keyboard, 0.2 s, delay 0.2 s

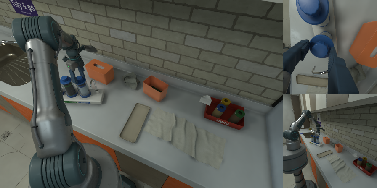R -393 695 748, 0 100 0, 46 0 89, 56. Base. Camera 901, 1 76 65, 100 -1 0

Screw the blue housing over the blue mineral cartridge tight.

> a8 q17
